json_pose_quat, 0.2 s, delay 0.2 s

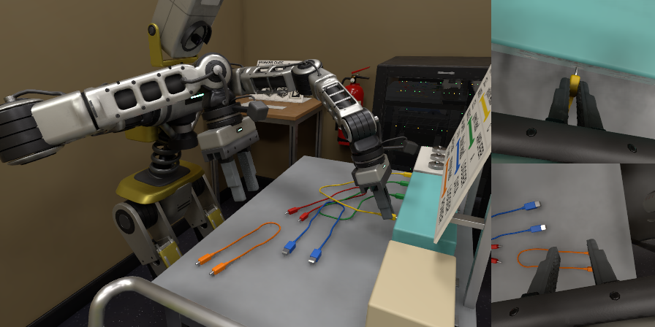R 413 -262 1028, 29 0 -96, 0 -100 0, 36. L 621 11 900, 39 0 -92, 0 -100 0, 11. Base. Camera 701 -727 1292, -49 79 -37, 86 51 -3
{"right": {"position": [0.413, -0.262, 1.028], "rotation": [0.002, -0.989, -0.001, -0.149], "gripper": 0.036}, "left": {"position": [0.621, 0.011, 0.900], "rotation": [0.001, -0.980, -0.001, -0.201], "gripper": 0.011}, "base": [0.000, 0.000, 0.000]}

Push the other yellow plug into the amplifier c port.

{"right": {"position": [0.414, -0.262, 1.028], "rotation": [0.002, -0.989, 0.000, -0.149]}, "left": {"position": [0.625, 0.011, 0.900], "rotation": [0.000, -0.979, 0.000, -0.203], "gripper": 0.000}}
